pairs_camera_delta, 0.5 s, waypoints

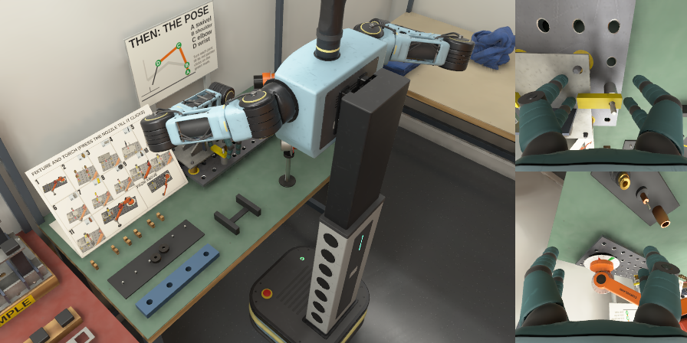R 316 -372 1714, -49 57 65, -12 70 -70, 112, tips 19 -66 131, 19 66 131, -19 66 131, -19 -66 131. L -118 -85 1573, -1 72 69, 74 47 -48, 87, tips 19 51 131, 19 -53 131, -19 -47 131, -19 43 131. Base. Camera 1987, -1 -71 -70

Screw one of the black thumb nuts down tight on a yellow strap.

R: position x=+0 y=+0 z=+0 rotation rx=+0.1 ry=+0.0 rz=+0.0 thumb thumb_x=+0 thumb_y=+0 thumb_z=+0 index index_x=+0 index_y=+0 index_z=+0 middle middle_x=+0 middle_y=+0 middle_z=+0 ring ring_x=+0 ring_y=+0 ring_z=+0 | L: position x=-4 y=-33 z=-43 rotation rx=+0.2 ry=+0.1 rz=-0.1 grip=-1 thumb thumb_x=+0 thumb_y=+0 thumb_z=+0 index index_x=+0 index_y=+3 index_z=+0 middle middle_x=+0 middle_y=-3 middle_z=+0 ring ring_x=+0 ring_y=+7 ring_z=+0 | base forward=+0 left=+0 turn_left=+0.0
